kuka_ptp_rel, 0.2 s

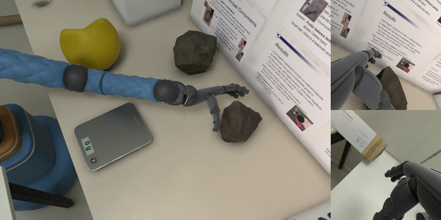R joints 98 9 -67 112 54 -116 86, 497 20 198, 0 0 -100, 100 0 0, 96, tips 17 -13 122, 29 106 123, 6 107 125, -18 107 121. L joints 34 50 29 57 1 -36 107, 537 888 89, 87 33 -37, 38 -92 7, 96, tips 17 37 106, 32 -130 106, 6 -131 108, -20 -130 104. Torso joints 210. Camera 711 560 720, -40 21 -89, 48 88 -1

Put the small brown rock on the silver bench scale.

L: PTP_REL {A1 -1.31, A2 2.85, A3 -3.51, A4 -0.50, A5 3.87, A6 0.53, A7 -5.90}
